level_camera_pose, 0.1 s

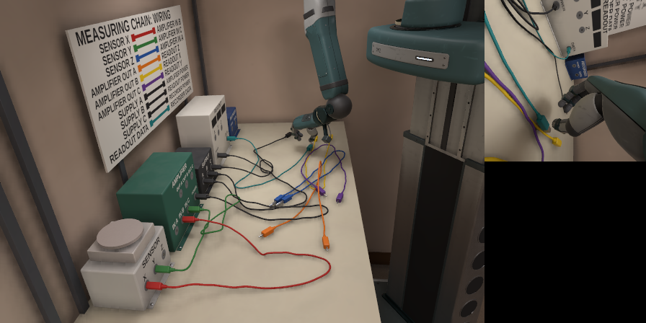R 179 519 1211, 13 82 55, -87 -17 47, 25, tips 15 27 124, 24 66 125, 6 67 125. Base. Camera 567, -4 44 90, 100 9 0
R545630553513582555413483547025t500500500i500500500m500500500 B500500500

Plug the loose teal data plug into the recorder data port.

R544630551513582555413483545025
